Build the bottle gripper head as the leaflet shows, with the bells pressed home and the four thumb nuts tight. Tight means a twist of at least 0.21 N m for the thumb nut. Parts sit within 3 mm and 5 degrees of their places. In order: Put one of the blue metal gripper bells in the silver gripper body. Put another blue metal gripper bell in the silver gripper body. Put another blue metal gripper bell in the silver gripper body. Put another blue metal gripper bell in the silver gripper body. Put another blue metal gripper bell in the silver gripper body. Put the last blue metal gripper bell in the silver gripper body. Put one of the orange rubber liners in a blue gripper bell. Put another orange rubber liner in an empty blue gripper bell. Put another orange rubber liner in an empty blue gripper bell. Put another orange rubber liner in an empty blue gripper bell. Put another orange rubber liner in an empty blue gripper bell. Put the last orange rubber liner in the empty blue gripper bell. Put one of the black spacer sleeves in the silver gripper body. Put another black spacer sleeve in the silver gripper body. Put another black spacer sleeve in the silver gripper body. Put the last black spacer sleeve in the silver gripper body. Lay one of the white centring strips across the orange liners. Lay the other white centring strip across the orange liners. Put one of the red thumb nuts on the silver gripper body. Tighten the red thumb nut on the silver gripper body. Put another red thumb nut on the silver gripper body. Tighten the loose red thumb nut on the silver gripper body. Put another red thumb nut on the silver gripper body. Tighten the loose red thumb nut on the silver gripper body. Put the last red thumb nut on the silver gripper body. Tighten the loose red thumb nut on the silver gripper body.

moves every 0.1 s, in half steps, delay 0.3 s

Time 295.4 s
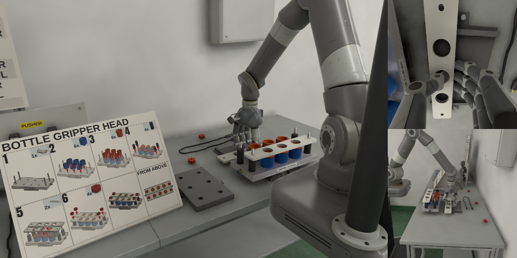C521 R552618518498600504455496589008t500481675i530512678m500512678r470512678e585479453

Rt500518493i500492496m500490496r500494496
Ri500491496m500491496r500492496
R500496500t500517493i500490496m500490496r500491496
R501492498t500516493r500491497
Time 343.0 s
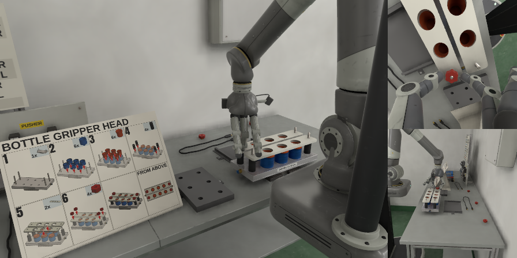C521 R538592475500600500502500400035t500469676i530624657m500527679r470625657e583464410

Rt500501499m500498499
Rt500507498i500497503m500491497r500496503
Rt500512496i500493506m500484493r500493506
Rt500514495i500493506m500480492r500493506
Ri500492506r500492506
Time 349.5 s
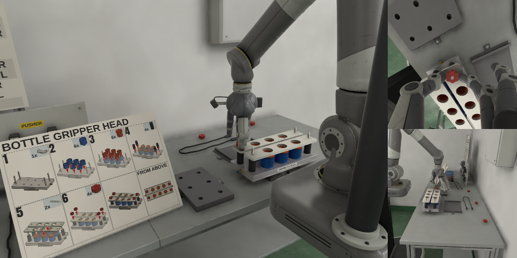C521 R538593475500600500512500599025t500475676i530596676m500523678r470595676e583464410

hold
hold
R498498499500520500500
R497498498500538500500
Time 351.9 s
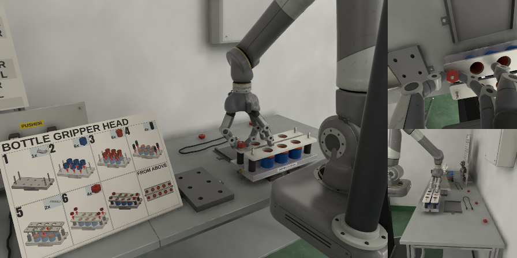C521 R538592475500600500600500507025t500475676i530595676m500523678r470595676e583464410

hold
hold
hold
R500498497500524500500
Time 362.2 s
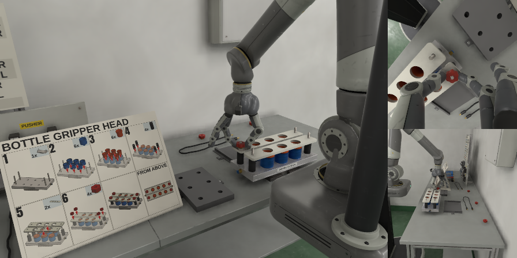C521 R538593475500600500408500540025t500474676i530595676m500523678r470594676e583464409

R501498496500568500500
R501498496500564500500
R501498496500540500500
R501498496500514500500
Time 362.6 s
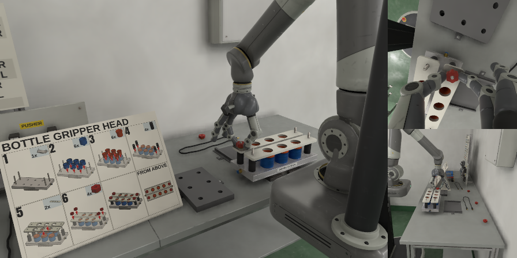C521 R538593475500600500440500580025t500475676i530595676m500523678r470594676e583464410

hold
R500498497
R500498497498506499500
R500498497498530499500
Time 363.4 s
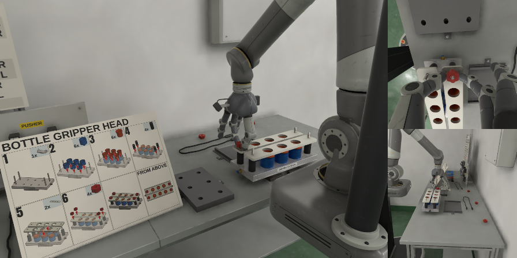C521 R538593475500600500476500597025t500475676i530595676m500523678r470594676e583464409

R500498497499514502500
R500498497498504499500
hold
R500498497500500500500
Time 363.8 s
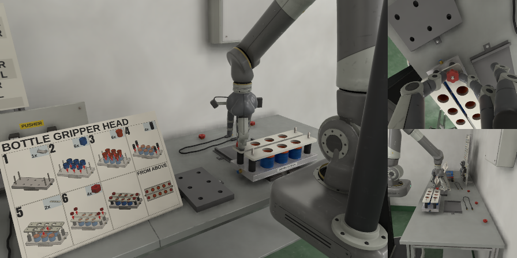C521 R538593475499600500506500600024t500475676i530595676m500523678r470594676e583464409

hold
Rt500512496m500477491
R500498497500506500500
R500498497500530500500
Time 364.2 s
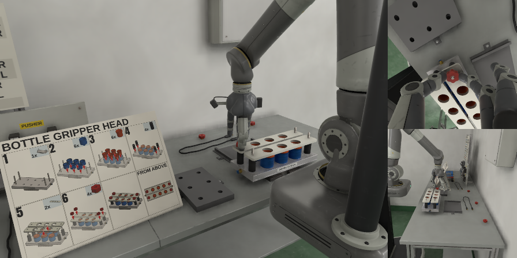C521 R538593475500600500506500600024t500475676i530595676m500523678r470594676e583464409

R500498497500556500500
R500498497498566499500
R500498497497564500500
R498498499499540502500
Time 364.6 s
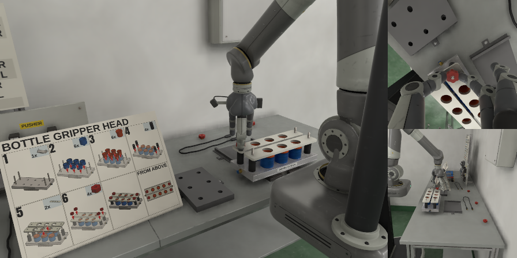C521 R538593475500600501528500596024t500475676i530595676m500523678r470594676e583464409

R498498499500516500500
hold
hold
R500498497t500515495i500501499m500473489r500501500
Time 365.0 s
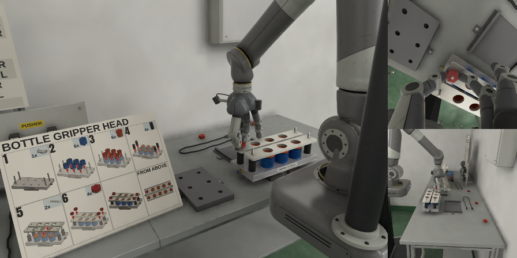C521 R538593475500600500555500583024t500475676i530595676m500523678r470594676e583464410

Rt500521492m500464483
Rt500522491m500463482
Rt500522491i500499500m500462481r500499500
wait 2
R500498497500510500500
R498498499500520500500
R498498499500524500500
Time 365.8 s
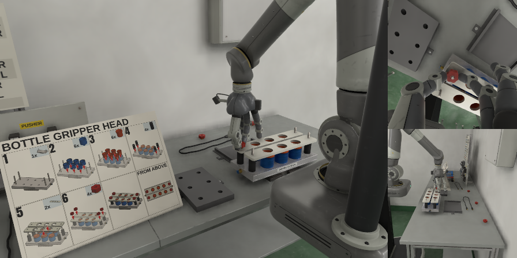C521 R538593475500600500555500583023t500476676i530594676m500523678r470594676e583464410

R498498499500522500500
R498498499500514500500
hold
hold
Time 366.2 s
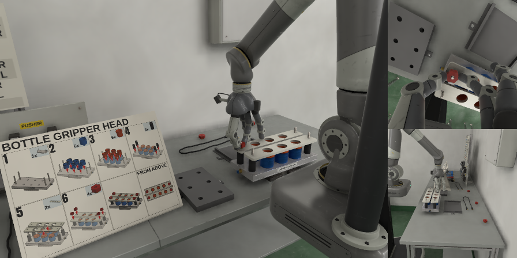C521 R538593475500600500567500574023t500476676i530594676m500523678r470594676e583464410

R498498499499512502500
R500498497499522502500
R500498497500524500500
R498498499500522500500
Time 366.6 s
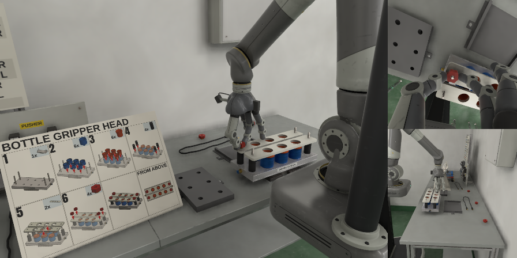C521 R538593475500600500571500571023t500476676i530594676m500523678r470594676e583464410

R498498499500516500500
hold
hold
R500498497500510500500
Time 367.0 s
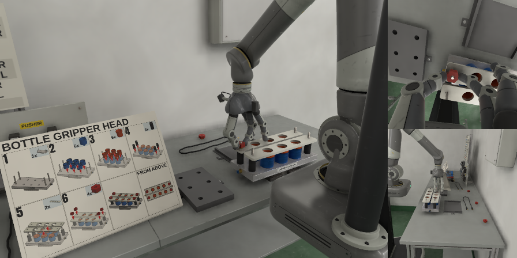C521 R538593475500600500580500559023t500476676i530594676m500523678r470594676e583464410

R500498497500520500500
R500498497500524500500
R501498498499524502500
R501498498499516502500
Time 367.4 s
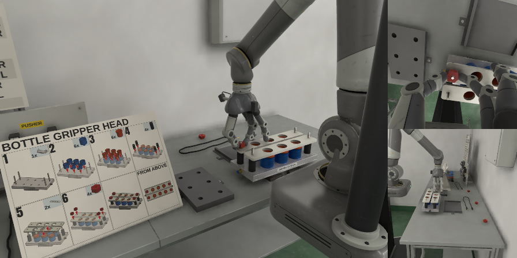C521 R538593475500600501584500554023t500476676i530594676m500523678r470594676e583464409

hold
hold
Rt500517493m500471487
Rt500506498m500489497
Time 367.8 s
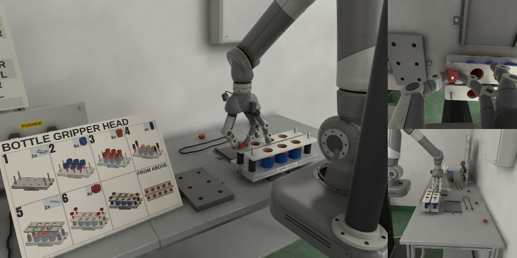C521 R538593475500600500589500545024t500476676i530594676m500523678r470594676e583464409

Rt500499500m500501500
Rt500498500m500502500
Rt500497500m500503500
Rt500496500m500503500
Rt500492500i500514493m500508500r500514493
Ri500520489m500506500r500520489
hold
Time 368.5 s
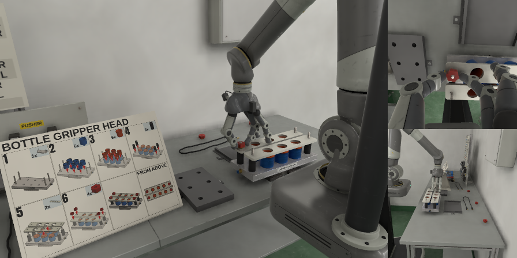C521 R538592475499600500590500545030t500473676i530594676m500526679r470594676e583464409

Ri500514490r500514490
Ri500511492r500511492
Ri500509493r500509493
Ri500506495r500506495
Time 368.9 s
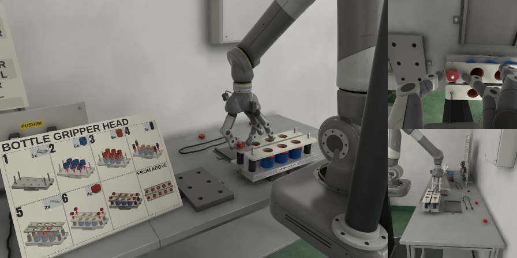C521 R538592475499600500590500544043t500466676i530614665m500532679r470614665e583464409

hold
hold
Ri500501499
hold
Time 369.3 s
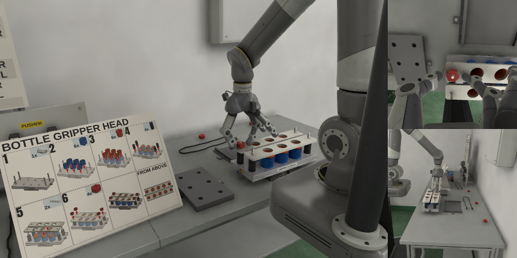C521 R538592475499600500590500544044t500465676i530623658m500533679r470624658e583464409

hold
R500502500
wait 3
R498496499
R498492499
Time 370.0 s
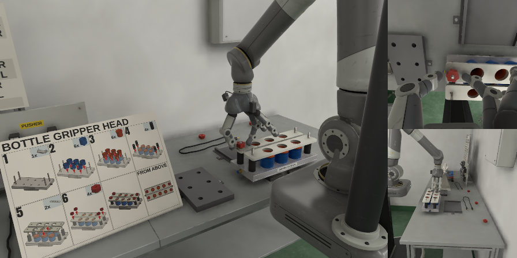C521 R538593475499600500590500544044t500465676i530624657m500533679r470625657e583464410

R497486500500498500500
R496480502500494500500
R492476507500486500500
R488474509500480500500
R482478514500474500500
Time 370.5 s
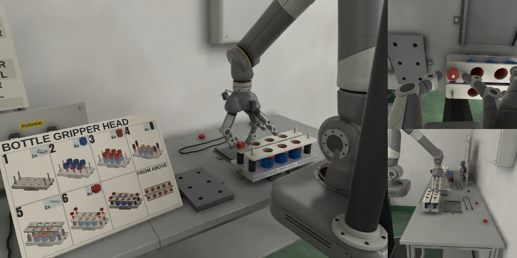C521 R537590474499600500589501545044t500465676i530624657m500533679r470625657e584464408

R478484516500468500500
R473494515498466499500
R471500515500466500500
R472502516500466500500
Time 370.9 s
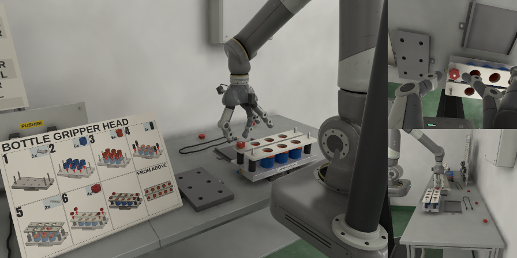C521 R534585477499600500580500560044t500465676i530624657m500533679r470625657e583464409

R475502516500464500500
R473502515500464500500
R472502514500466500500
R471502515502466501500
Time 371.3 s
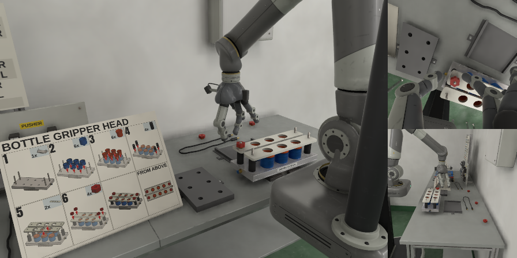C521 R528585480500600500561500579044t500465676i530624657m500533679r470625657e580465414

R472502516502466501500
R473502515500466500500
R476502514500466500500
R475502516500466500500
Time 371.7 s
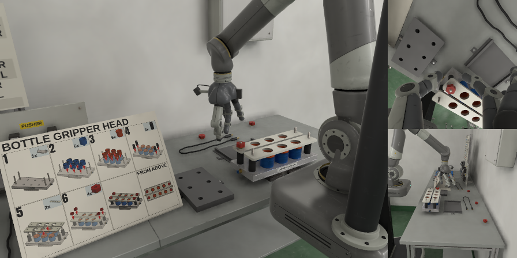C521 R522586484500600500537500593044t500465676i530624657m500533679r470625657e577466420

R472502516500466500500
R471506515500464500500
R471506515502464501500
R471508515500466503500
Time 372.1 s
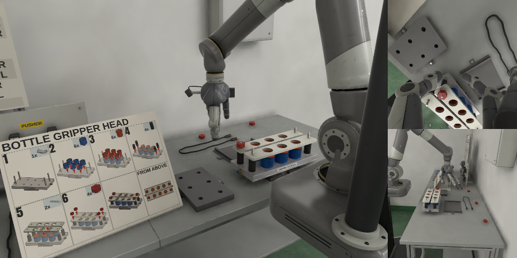C521 R516586487500600500512500599044t500465676i530624657m500533679r470625657e573468425

R468510515499466502500
R462512516500466500500
R459514514500466500500
R459512514502466501500
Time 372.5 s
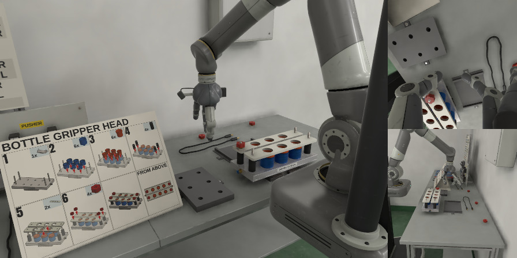C521 R509588490500600500484500599044t500465676i530624657m500533679r470625657e570471431

R461510518502466501500
R462510519502466501500
R461512518500466500500
R461510515500464500500
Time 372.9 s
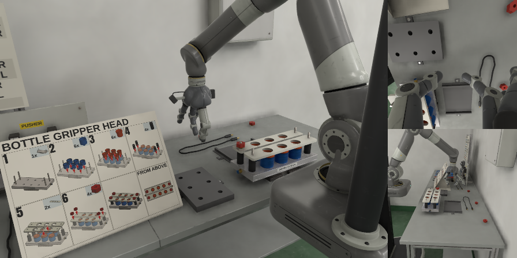C521 R500590494500600500458500591044t500465676i530624657m500533679r470625657e565475438

R462510513502464501500e487522533
R465512516502466501500
R467512517500466500500
R462512519500466500500
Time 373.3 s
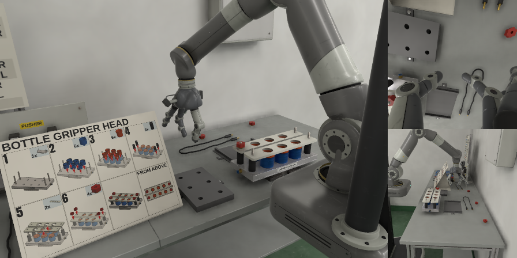C521 R491593497501600500435501576044t500465676i530624657m500533679r470625657e561479445

R461512518502466501500
R464512517500466503500
R464512517499466502500
R462512519500466500500
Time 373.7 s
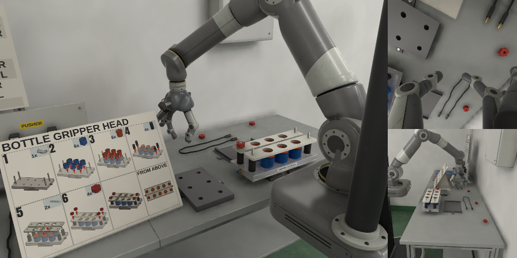C521 R483596501501600500417501556044t500465676i530624657m500533679r470625657e556485451

R461512518502466501500
R462510516502464501500
R464510517500464500500
R461512518500466500500
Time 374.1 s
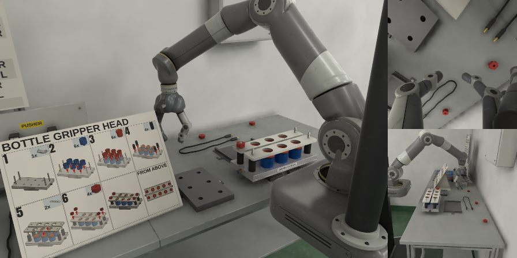C521 R475598505500600499405501532044t500465676i530624657m500533679r470625657e551492457

R459512517502466501500
R461512515502466501500
R462512516502466501500
R459516517500466500500
